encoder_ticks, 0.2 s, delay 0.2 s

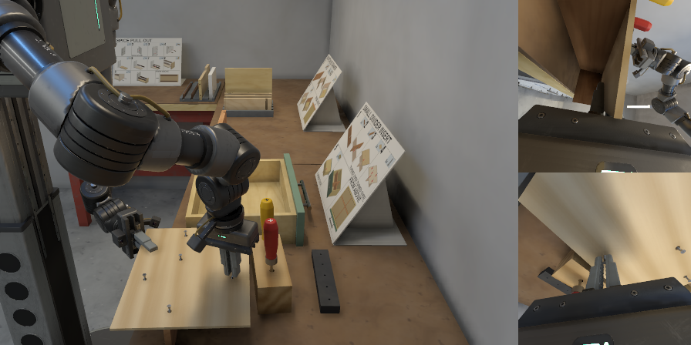R joints 62 42 -95 96 -60 -20 68, 463 -272 913, 5 12 -99, -93 36 0, 6. L joints -4 -1 -80 63 35 24 -78, 272 -172 888, 68 -74 0, 0 0 100, 5. Torso joints 940. Base. Camera 530 -995 1469, -1 91 -42, 100 2 0
2758,2530,966,3140,1366,1824,2822,6,2007,2035,1142,2769,2451,2320,1156,5,940,0,0,2048

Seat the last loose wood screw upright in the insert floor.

2791,2472,932,3112,1282,1811,2890,5,2005,2033,1143,2770,2454,2318,1155,0,940,0,0,2048
